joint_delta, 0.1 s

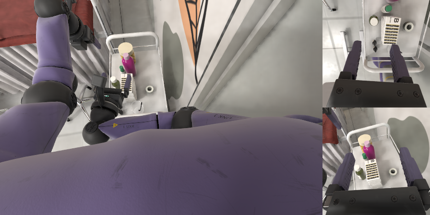R joints 30 -12 -87 75 -51 -101 94, 337 88 1103, 95 -26 -18, -26 -96 0, 68. L joints 48 7 -6 58 12 -86 -6, 502 176 1085, 34 -5 -94, -15 -99 0, 43. Torso joints 579. Camera 76 -7 1476, 35 -6 -93, -17 -99 0

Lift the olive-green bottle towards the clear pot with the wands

R502503504516497495488500 L501501499513501488503500 T475
